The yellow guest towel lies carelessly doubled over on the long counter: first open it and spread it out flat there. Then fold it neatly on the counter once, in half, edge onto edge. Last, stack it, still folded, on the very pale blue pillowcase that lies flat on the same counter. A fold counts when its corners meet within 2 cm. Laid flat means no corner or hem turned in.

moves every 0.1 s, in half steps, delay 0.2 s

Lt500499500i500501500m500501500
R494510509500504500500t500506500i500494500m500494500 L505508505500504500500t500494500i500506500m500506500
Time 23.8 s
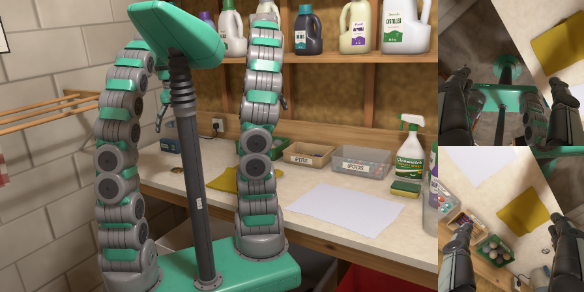C519 R541586593500600500405500470126t500425646i512574647m488574647e534517530 L451590586500600500595500530126t500575645i512426647m488426647e436522525

R486526523500512500500t500512500i500489500m500489500 L512522510502512500500t500488500i500512500m500512500
R475544540500520500500i500489500m500489500 L520542518502520500500t500488500i500512500m500512500
R466560554500528500500t500510499i500490499m500490499 L527558525502528500500t500490500i500511500m500511500
R460572565502534502500t500507500i500489500m500489500 L535568530502534500500t500493500i500511500m500511500
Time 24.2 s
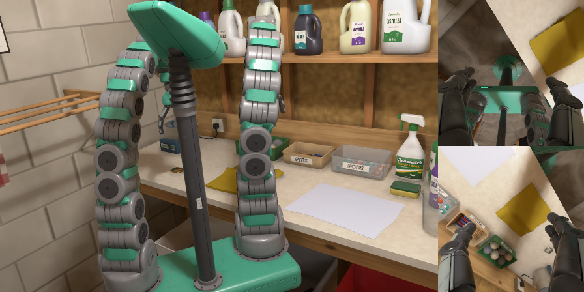C519 R538591598500600499402500478111t500435646i512564647m488564647e532518535 L453595588500600501598500522111t500565646i512437647m488437647e437523527

R455580572502538502500t500506500i500489500m500489500 L537574531504538499500t500495500i500511500m500511500
R452582575502540502500t500505500i500488500m500488500 L537578533506540499500t500495500i500511500m500511500
R452584575502540502500t500506500i500489500m500489500 L539578533506540499500t500494500i500511500m500511500
R454584577504538501500t500507500i500489500m500489500 L539576533506538499500t500493500i500511500m500511500
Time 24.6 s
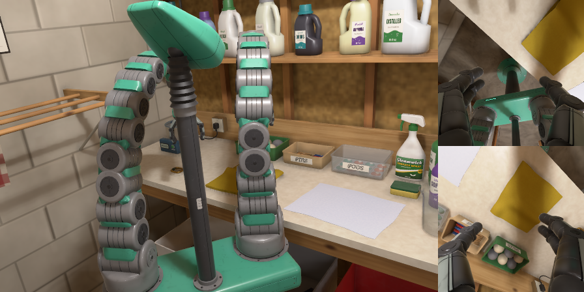C519 R528608613499600499400500506091t500443646i512551647m488551647e525524552 L461611595500600502600500494091t500557646i512449647m488449647e442530534

R454584575504538501500t500508500i500488500m500488500 L539576533504538501500t500492500i500511500m500511500
R452584577504540501500t500509500i500488500m500488500 L540578535504540501500t500491500i500512500m500512500
R452582575504540501500t500509500i500489500m500489500 L538578535506540499500t500491500i500511500m500511500
R455578572502538502500t500509500i500495500m500495500 L537572533506538499500t500491500i500505500m500505500
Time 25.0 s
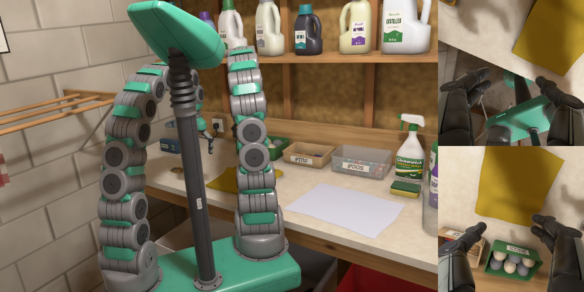C519 R518627629499600500406499535069t500451646i512538647m488538647e516534571 L470628603500600504593501465070t500549646i512462647m488462647e449538544

R458570566502534502500t500509500i500496500m500496500 L534568528504534501500t500492500i500504500m500504500
R466560554504528501500t500510500 L527556523504526501500t500490500
R475542538504520501500t500503499i500495499m500495499 L517538515504520499500t500497499i500505499m500505499
R486526521502512502500t500514497i500487497m500487497 L510522510504512497500t500486497i500513497m500513497
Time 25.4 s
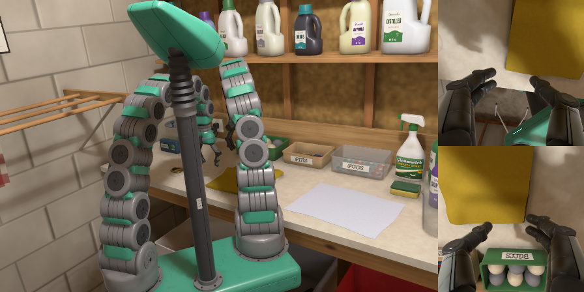C519 R509642644499600500418499558053t500462646i512532647m488532647e509545587 L477643609501600506582503442054t500538646i512468647m488468647e455547552

Rt500504500i500499500m500499500 L505508505t500496500i500500499m500500499
Rt500510498i500495499m500495499 Lt500490498i500505499m500505499
Rt500497501i500507501m500507501 L500500500500500500500t500502501i500493501m500493501
R500500500i500505501m500505501
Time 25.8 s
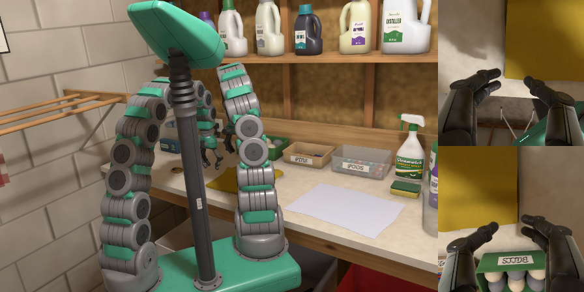C519 R507646646498600501422498562038t500471645i512526646m488526646e508547589 L478646611502600508579503438039t500530645i512474645m488474645e455548553

R505508497 L507508494i500495501m500495501
R516522491e501506496 L518520488
R524534485 L523534483
R527544484 L525544481
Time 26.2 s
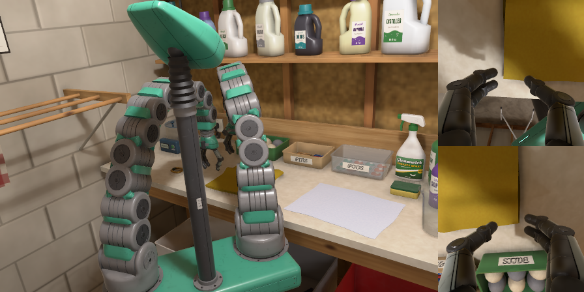C519 R509648645498600501422498562045t500468645i512531647m488531647e508547589 L480648609502600507579503438045t500531645i512469646m488469646e457549553

R524550485 L522550485
R516550489 L516552489
R507542494 L509544492
R502528498 L504528497
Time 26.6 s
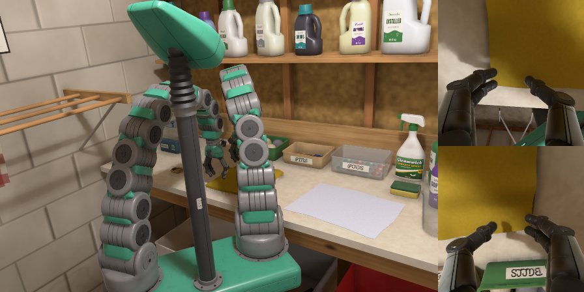C519 R514659642498600501422498562046t500468645i512531647m488531647e511551590 L485658606502600507579503438045t500532645i512469646m488469646e462554553

R500520500 L500520500e498510509
R500518500 L500518500e498508509
R500512500 L500514500e499506504
R500506500
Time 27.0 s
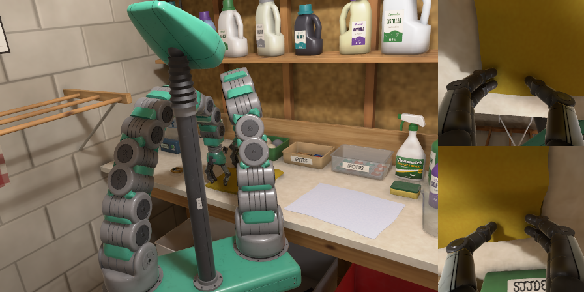C519 R514664642498600501422498562046t500468645i512531647m488531647e511554592 L485664606502600507579503438046t500532645i512469646m488469646e462557554

hold
Rt500501501m500501500
Ri500501500 Lt500501501
R495504503 L493506506m500500501
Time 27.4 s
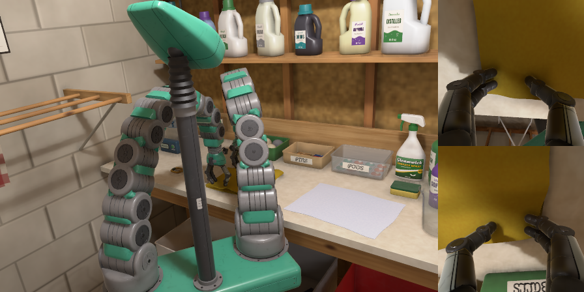C519 R514664642498600501422498562046t500467645i512530647m488530647e511554592 L485664606502600507579503438046t500532645i512469646m488469646e462557555

R484504511t500501500 L484504511
R468504525 L468504525m500499501
R454504536 L454504536i500499501
R446504544t500502500i500502501m500502501 L445504542t500498500m500497501
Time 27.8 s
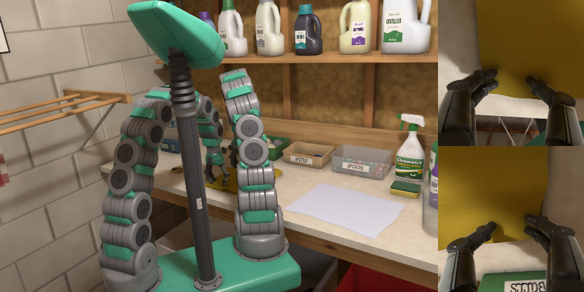C519 R511664645499600501422498562046t500467646i512530646m488530646e509555594 L482664609502600507578503438047t500534646i512470646m488471647e459557557

R444506544 L442504546
R442504544i500503501 L440504547t500497499
R440504547t500502499 L440504547m500496500
R442506546t500502499m500502500 L440504545t500497499
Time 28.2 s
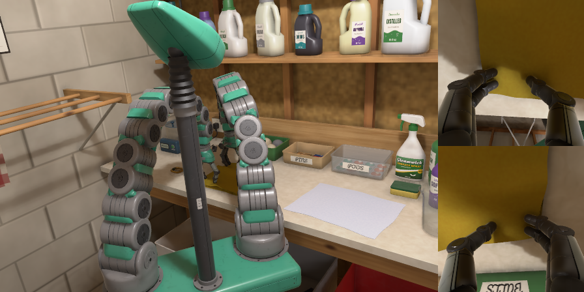C519 R499664654499600501422499562045t500467646i512530647m488530647e501559601 L470664618502600507579502438047t500533646i512470647m488470647e450558564

R442504546 L442504546i500498500
R447500539i500503500 L447500543
R452496536m500503500 L452494536
R468482523 L468480523
